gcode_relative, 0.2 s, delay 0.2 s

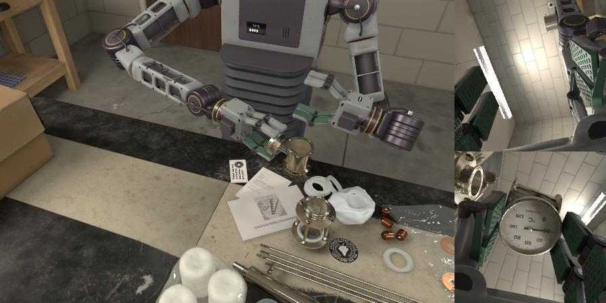R 581 140 977, 37 93 -6, 1 6 100, 59. L 482 188 1055, -8 -99 15, -1 -15 -99, 85. Camera 1214 254 1515, -70 -25 -67, -34 94 0

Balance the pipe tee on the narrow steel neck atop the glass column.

T1 G91 G1 X5.6 Y15.5 Z-5.2 A1.1 B0.0 C-2.9 S49.7
T2 G91 G1 X-0.7 Y-0.1 Z-0.5
